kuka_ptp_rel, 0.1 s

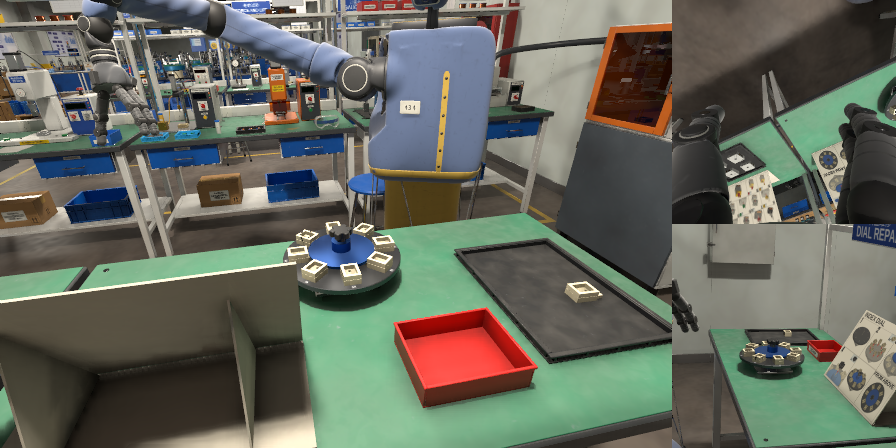R joints 11 112 -6 92 -81 32 8, 571 -788 279, 22 17 -96, 5 98 18, 152, tips 0 -92 177, 15 90 178, -15 90 178. Torso joints 555. Camera 1352 16 473, -86 -24 -46, -25 97 -4

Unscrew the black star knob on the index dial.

PTP_REL {A1 1.66, A2 -0.71, A3 -0.86, A4 0.00, A5 0.44, A6 0.15, A7 0.27}
